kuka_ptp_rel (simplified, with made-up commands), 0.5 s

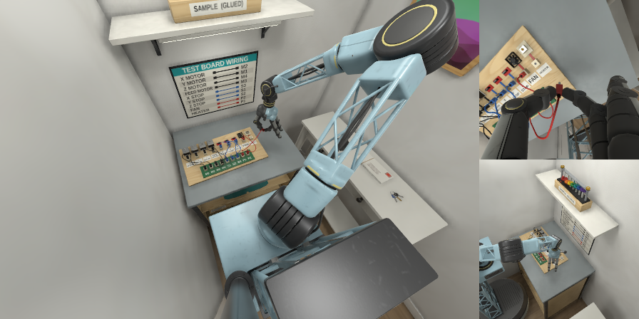R joints 67 45 58 118 128 -48 -28, 587 -214 178, 0 1 -100, -64 -76 -1, 8, tips 0 -17 175, 30 101 174, 0 15 177, -30 104 173. Torso joints 612. Base. Camera 4 177 899, 50 -20 -84, -37 -93 0

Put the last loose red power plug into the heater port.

PTP_REL {A1 -3.51, A2 7.15, A3 1.87, A4 -8.83, A5 1.74, A6 -10.72, A7 -15.45}
GRIP(0.0)
SET_thumb({thumb_x 0.0, thumb_y 1.1, thumb_z -0.1})
SET_middle({middle_x 0.0, middle_y -2.1, middle_z -1.1})
